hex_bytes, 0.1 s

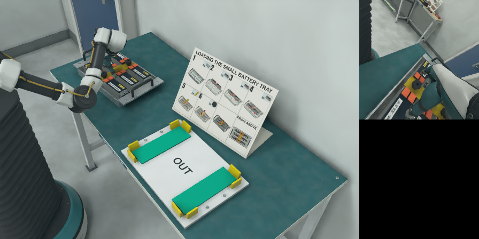R -365 1009 1369, 2 100 -2, -81 3 58, 72, tips 15 -12 123, 16 106 124, 6 44 74, -10 40 66, -22 39 59. Base. Camera 1104, -1 70 72, 100 1 0

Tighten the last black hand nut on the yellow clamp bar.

7FC8368227E38027D6401800800800800800800800800800800800800800800800800800800
